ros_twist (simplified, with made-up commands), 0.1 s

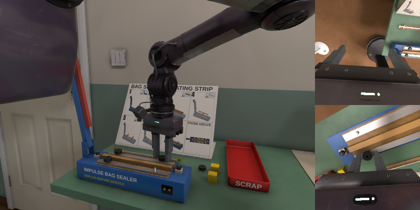R 390 -175 88, 0 0 -100, 31 95 0, 32. L 494 288 348, 0 0 -100, 0 -100 0, 110. Base. Camera -130 -349 341, 92 33 -18, 34 -94 0

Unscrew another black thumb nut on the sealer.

right_twist: {linear: {x: -0.005, y: -0.004, z: 0.000}, angular: {x: -0.01, y: 0.05, z: -1.99}}
right_gripper: {position: 0.032}
left_twist: {linear: {x: 0.000, y: 0.000, z: 0.000}, angular: {x: 0.00, y: 0.00, z: 0.00}}
left_gripper: {position: 0.110}
cmd_vel: {linear: {x: 0.000, y: 0.000}, angular: {z: 0.00}}
